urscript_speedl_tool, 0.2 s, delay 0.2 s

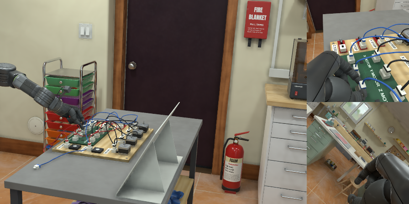R -502 347 902, 52 84 -16, 85 -53 1, 10, tips 15 29 124, 15 65 125, 6 43 74, -10 40 66, -21 39 59. L -289 583 1765, 61 78 -13, -21 0 -98, 2, tips 15 -35 124, 15 -61 126, 7 -44 67, -10 -41 60, -22 -40 54. Base. Camera 1498, 1 25 97, 100 -5 0

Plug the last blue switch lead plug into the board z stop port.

speedl(in_tool([0.000, 0.000, 0.000, 0.00, 0.00, 0.00]), a=5) # right
rq_move(227) # right
set_thumb([0.000, 0.000, 0.000]) # right
set_index([0.000, 0.000, 0.000]) # right
set_middle([0.000, 0.000, 0.000]) # right
set_ring([0.000, 0.000, 0.000]) # right
set_little([0.000, 0.000, 0.000]) # right
speedl(in_tool([-0.013, 0.002, 0.007, -0.04, 0.15, 0.03]), a=5) # left
rq_move(255) # left
set_thumb([0.005, -0.061, -0.030]) # left
set_index([0.011, 0.056, -0.030]) # left
set_middle([0.000, 0.000, -0.016]) # left
set_ring([0.002, -0.005, -0.007]) # left
set_little([-0.002, -0.005, -0.010]) # left
set_base([0.000, 0.000, 0.00])
